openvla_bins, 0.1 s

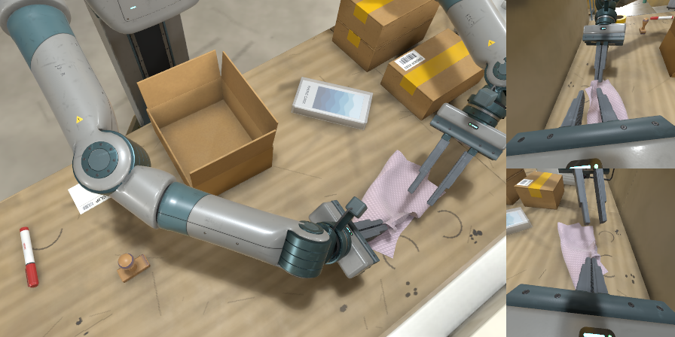R 253 120 784, 68 -2 73, 48 77 -43, 2. L 333 49 760, -49 83 25, -76 -55 35, 30. Camera 809, -1 -48 -88

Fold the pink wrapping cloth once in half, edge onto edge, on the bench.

128 128 128 128 128 128 0 129 125 128 133 131 127 60
